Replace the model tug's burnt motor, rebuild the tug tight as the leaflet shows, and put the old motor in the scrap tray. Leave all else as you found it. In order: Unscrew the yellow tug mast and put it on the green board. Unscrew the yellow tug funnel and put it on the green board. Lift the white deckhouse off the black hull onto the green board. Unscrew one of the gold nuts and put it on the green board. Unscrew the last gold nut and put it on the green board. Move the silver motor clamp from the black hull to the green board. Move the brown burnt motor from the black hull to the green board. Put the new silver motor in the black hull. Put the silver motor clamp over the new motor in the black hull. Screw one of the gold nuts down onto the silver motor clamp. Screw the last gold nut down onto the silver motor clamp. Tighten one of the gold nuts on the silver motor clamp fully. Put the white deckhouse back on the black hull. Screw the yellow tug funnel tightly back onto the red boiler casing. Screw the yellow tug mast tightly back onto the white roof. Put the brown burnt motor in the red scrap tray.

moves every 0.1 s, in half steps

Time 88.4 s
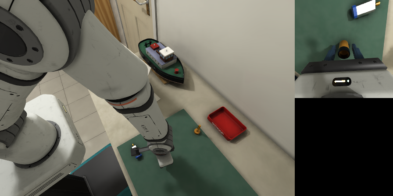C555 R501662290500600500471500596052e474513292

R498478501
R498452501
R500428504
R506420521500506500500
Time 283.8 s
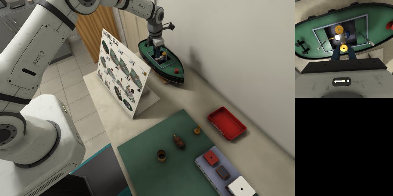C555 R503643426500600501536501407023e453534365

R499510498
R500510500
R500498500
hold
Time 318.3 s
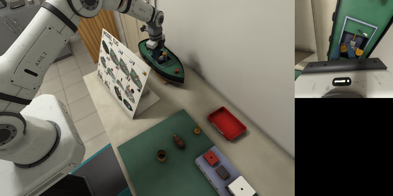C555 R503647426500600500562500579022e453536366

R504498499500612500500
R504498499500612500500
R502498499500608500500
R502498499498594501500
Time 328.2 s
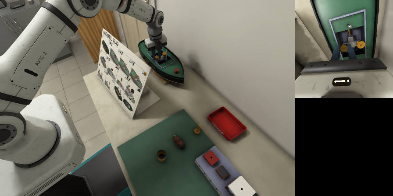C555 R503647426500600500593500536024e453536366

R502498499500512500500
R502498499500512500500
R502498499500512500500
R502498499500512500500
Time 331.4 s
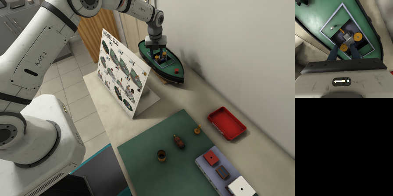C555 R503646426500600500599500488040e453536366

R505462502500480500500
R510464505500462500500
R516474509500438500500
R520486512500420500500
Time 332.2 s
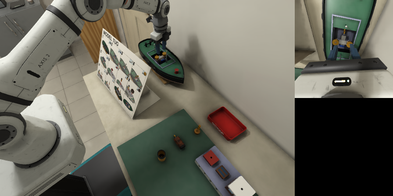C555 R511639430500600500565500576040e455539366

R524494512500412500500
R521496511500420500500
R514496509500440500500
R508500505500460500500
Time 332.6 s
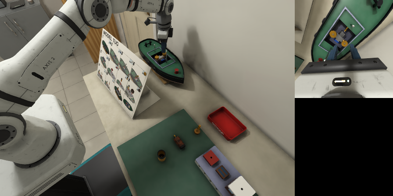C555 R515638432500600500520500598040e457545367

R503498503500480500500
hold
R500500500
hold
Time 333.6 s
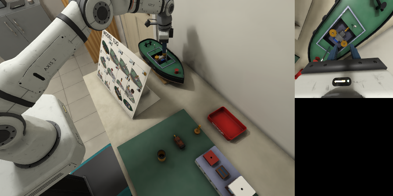C555 R515640432500600500515500599040e458547368

R498536501502500499500
R500530500
R499522498
R500510500
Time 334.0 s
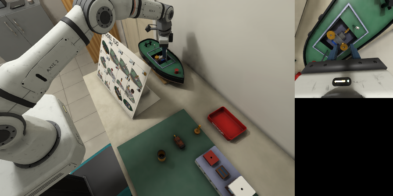C555 R515646433500600500515500599040e458550368

hold
R500498500
R500500500500500500473
hold
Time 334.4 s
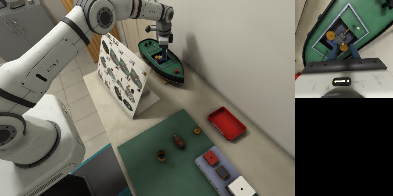C555 R515647433500600500515500599037e458551368

hold
R499498498
hold
hold
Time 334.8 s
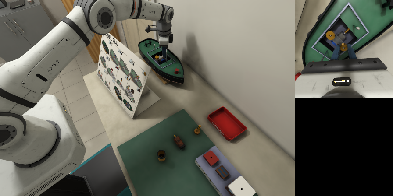C555 R515647433500600500515500599024e458551368

hold
hold
R499498498500514500500
R499498498500530500500
R499498498500538500500
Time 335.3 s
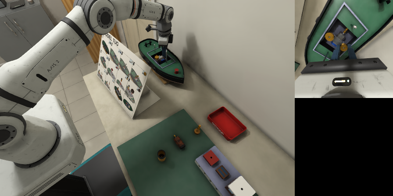C555 R515647433500600500527500596024e458550368

R499498498500536500500
R500498500500500500500
hold
hold
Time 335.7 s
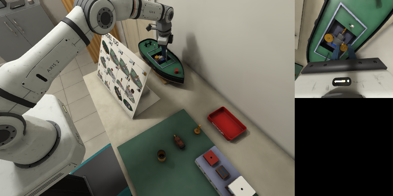C555 R515647433500600500531500595024e458551368

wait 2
R499498498500502500500
R499498498500518500500
R499498498500536500500
R499498498500546500500
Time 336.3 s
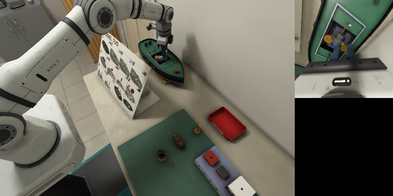C555 R515647433500600500538500593024e458550368

R500498500500544500500
R500498500500528500500
R500498500500512500500
hold
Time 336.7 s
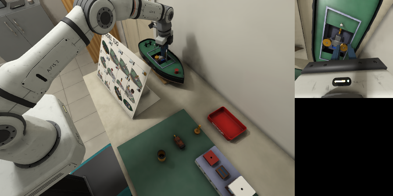C555 R515647433500600501558500581024e458550368

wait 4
R500496500500502500500
hold
hold
R500496500500502500516
hold
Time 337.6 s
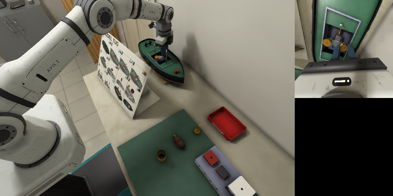C555 R515647433500600500559500581024e458550368

hold
hold
hold
hold
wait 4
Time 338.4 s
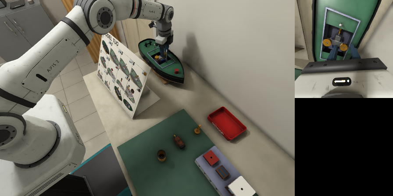C555 R515647433500600500559500580040e458550368

R499502498
hold
hold
hold
R498482501
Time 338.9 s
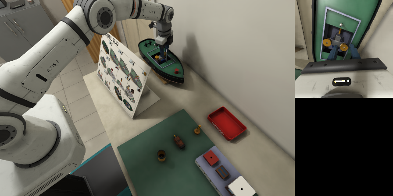C555 R515647432500600500559500580040e458550368

R498462501
R500430500
R500410496
R507402478
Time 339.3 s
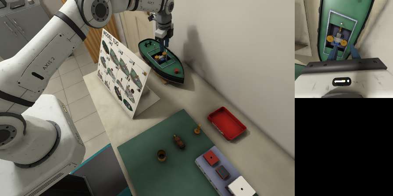C555 R515635432500600501559499580040e457543367

R511414455500502500512
R520438424498506501500
R527462402498508501500
R530484388500508500500
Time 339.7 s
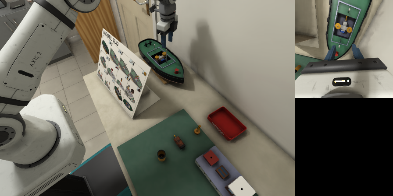C555 R518622421500600500561500579052e457528358

R531498385500508500500
R531508385500510500500
R530516388498508501500
R530518388498508501500
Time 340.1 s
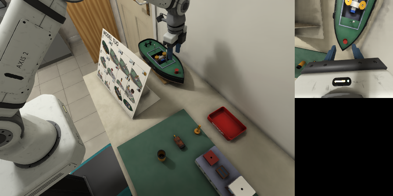C555 R525622395500600501567499575052e460518345

R530518388498508501500
R532518387500508500500
R532520387500508500500
R529520386500508500500
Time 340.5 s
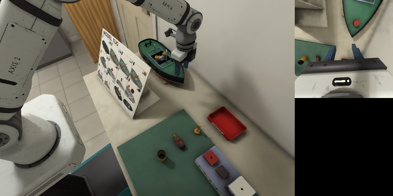C555 R531626372500600501571500571052e464514334

R529520386498508501500
R532518387500510500500
R532520387500510500500
R532520387499508498500
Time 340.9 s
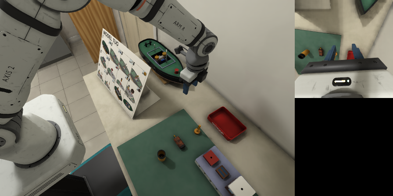C555 R537630348500600501575500566052e468513323

R530518388497508499500
R530518388498508501500
R529520386500508500500
R531520385500508500500
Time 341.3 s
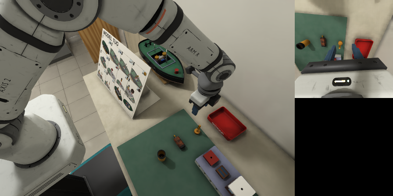C555 R543634325500600501579500562052e473515311

R530518388500508500500
R530518388498508501500
R532520387497508499500
R530520388499508498500
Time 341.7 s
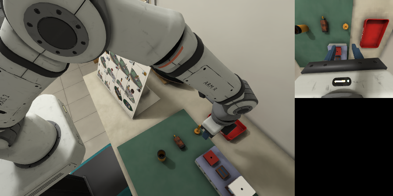C555 R549639301500600500582500557052e478520299

R530518388500508500500
R529518390500508500500
R528518399500508500500
R521514426499506498500
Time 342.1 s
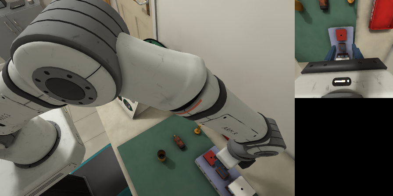C555 R555642279499600501585500552052e482526287

R514508452497504499500
R506502476
hold
hold
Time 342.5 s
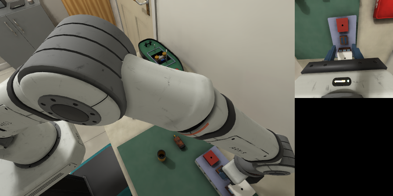C555 R556644272500600500586500551052e483529283

hold
hold
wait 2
R502510499
R503522497502502499500
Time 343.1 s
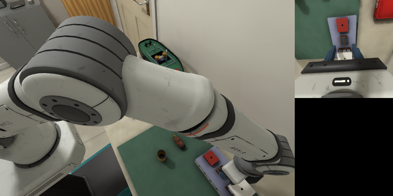C555 R556644273500600500586500551052e483529283

R501542497
R502554499
R500556500
R500544500
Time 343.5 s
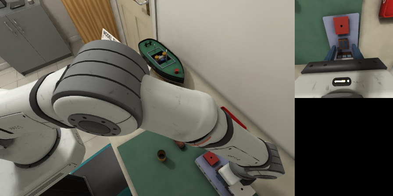C555 R557655272500600501587500550052e486535282

R500530500
R500520500
hold
hold
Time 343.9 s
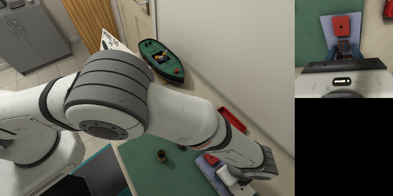C555 R557659272500600501587500550052e487539282

hold
R500500500500500500468
R500500500
hold
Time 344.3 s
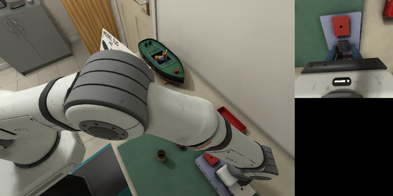C555 R557659272500600501587500550042e487539282

hold
hold
hold
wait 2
R500486500
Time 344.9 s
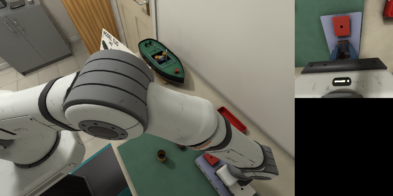C555 R557659272500600501587500550031e487539282

R499466503
R497438510
R491418523
R484412547
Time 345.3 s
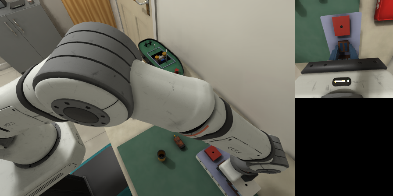C555 R556646275500600501587499550031e484531284

R477422569
R472436588
R470448595
R467456598
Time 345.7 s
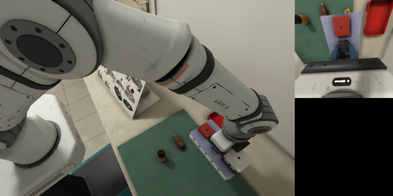C555 R550634293500600500587499550031e477518293

R466462601
R467466603
R467468605
R467468603
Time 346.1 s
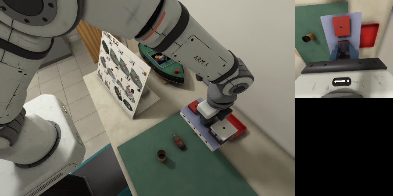C555 R544627315500600500587500550031e471511304

R467470603
R467470603
R467468603
R467468603
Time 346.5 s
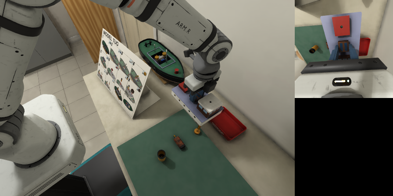C555 R537621336500600500587500550031e465507314

R468468602
R468468602
R467470603
R467468603
